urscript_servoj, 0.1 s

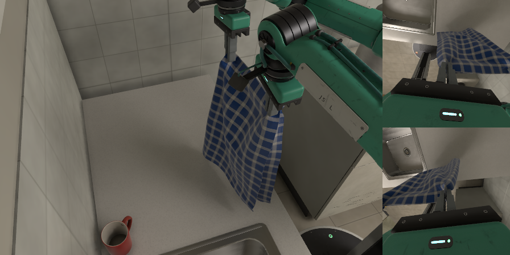R joints 85 69 -59 99 102 -113 33, 523 -440 489, -2 16 -99, 2 -99 -16, 4. L joints 105 -11 -83 65 112 -95 77, 520 -220 501, -15 -11 -98, -1 -99 12, 4. Torso joints 883. Camera 835 175 973, -21 -63 -75, -95 31 1
servoj([1.4856, 1.2122, -1.0213, 1.7354, 1.7825, -1.9695, 0.5758]) # right
rq_move(245) # right
servoj([1.8406, -0.1834, -1.4487, 1.1284, 1.9531, -1.6643, 1.3519]) # left
rq_move(246) # left
set_torso([0.883])

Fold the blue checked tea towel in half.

servoj([1.5787, 1.2525, -1.1595, 1.7452, 1.9248, -2.0109, 0.5980]) # right
rq_move(254) # right
servoj([1.7986, -0.1809, -1.4143, 1.1380, 2.0697, -1.7067, 1.3822]) # left
rq_move(240) # left
set_torso([0.882])
